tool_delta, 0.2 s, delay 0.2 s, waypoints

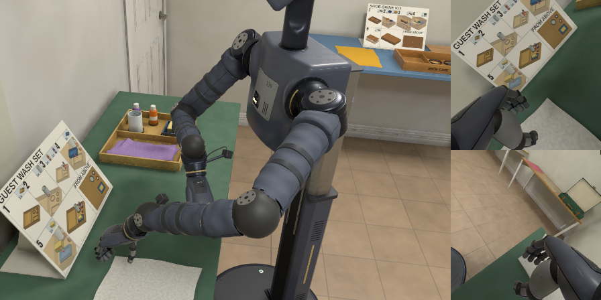R -7 853 927, 0 100 0, 29 0 -96, 46, tips 15 17 124, 21 77 126, 4 78 126, -12 78 121, -28 80 110. L -231 894 816, 0 100 0, 93 0 -36, 45, tips 15 -17 124, 21 -77 125, 4 -78 125, -12 -78 122, -28 -80 109. Base. Camera 975, 4 54 84, 100 -6 0

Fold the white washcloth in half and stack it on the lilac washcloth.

R458571550500500542499t500500500i500499500m500499500r500499500l500500500 L534476515500500499499t500500500i500501500m500501500r500501500l500501500 B500500500
